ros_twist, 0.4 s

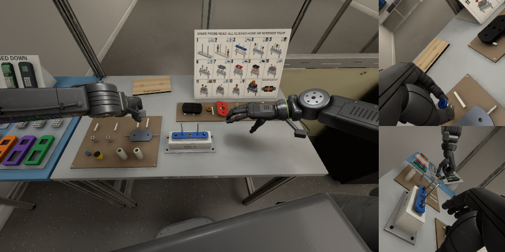R 389 -261 115, 16 39 -91, 36 83 42, 81, tips 13 -10 103, 18 89 104, 3 90 105, -11 90 102, -24 88 86. L 503 76 117, 0 0 -100, -96 29 0, 2, tips 12 -29 104, 13 -51 105, 5 -37 54, -8 -34 49, -17 -32 45. Base. Head -13 53. Camera 125 -18 535, 58 -13 -80, -23 -97 0

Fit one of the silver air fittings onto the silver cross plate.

right_twist: {linear: {x: 0.000, y: -0.001, z: 0.000}, angular: {x: 0.00, y: 0.00, z: 0.00}}
right_gripper: {position: 0.081}
right_thumb: {thumb_x: 0.000, thumb_y: 0.000, thumb_z: 0.000}
right_index: {index_x: 0.000, index_y: 0.000, index_z: 0.000}
right_middle: {middle_x: 0.000, middle_y: 0.000, middle_z: 0.000}
right_ring: {ring_x: 0.000, ring_y: 0.000, ring_z: 0.000}
right_little: {little_x: 0.000, little_y: 0.000, little_z: 0.000}
left_twist: {linear: {x: -0.099, y: -0.168, z: 0.006}, angular: {x: 0.00, y: 0.00, z: 0.00}}
left_gripper: {position: 0.000}
left_thumb: {thumb_x: 0.000, thumb_y: 0.000, thumb_z: 0.000}
left_index: {index_x: 0.000, index_y: 0.000, index_z: 0.000}
left_middle: {middle_x: 0.000, middle_y: 0.000, middle_z: 0.000}
left_ring: {ring_x: 0.000, ring_y: 0.000, ring_z: 0.000}
left_little: {little_x: 0.000, little_y: 0.000, little_z: 0.000}
cmd_vel: {linear: {x: 0.000, y: 0.000}, angular: {z: 0.000}}
head: {pan: 0.00, tilt: 0.00}
